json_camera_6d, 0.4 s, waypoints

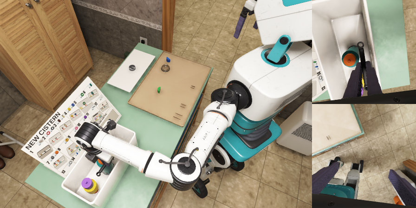R 459 -372 1051, 0 55 83, 84 -45 30, 128. L -200 234 840, 2 55 84, 87 40 -28, 11. Base. Camera 1849, 0 -55 -83
{"right": {"position": [0.459, -0.372, 1.051], "rotation": [-0.536, -0.702, 0.470, 0.844, -0.447, 0.295], "gripper": 0.128}, "left": {"position": [-0.200, 0.234, 0.840], "rotation": [0.489, -0.734, 0.472, 0.872, 0.402, -0.279], "gripper": 0.011}, "base": [0.000, 0.000, 0.000]}

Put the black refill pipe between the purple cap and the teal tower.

{"right": {"position": [0.459, -0.372, 1.051], "rotation": [-0.536, -0.701, 0.470, 0.844, -0.447, 0.294], "gripper": 0.128}, "left": {"position": [-0.214, 0.252, 0.830], "rotation": [0.451, -0.744, 0.493, 0.893, 0.372, -0.255], "gripper": 0.000}, "base": [0.000, 0.000, 0.000]}
